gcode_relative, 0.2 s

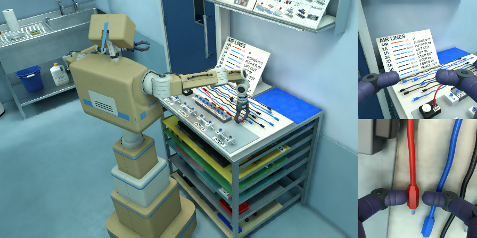R 467 -461 13, 0 0 -100, 97 -22 0, 15, tips 0 -19 128, 0 13 128. L 481 200 377, 64 -77 -9, -77 -64 0, 41, tips 0 29 130, 0 -28 131. Base. Camera -917 -1150 1157, 62 53 -58, 59 -80 -10

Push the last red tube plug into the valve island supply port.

T1 G91 G1 X-1.9 Y0.3 Z-2.0 A0.0 B0.0 C0.0 S18.5
T1 M100 (thumb) 0.0 -3.3 3.3
T1 M100 (index) 0.0 10.6 5.5
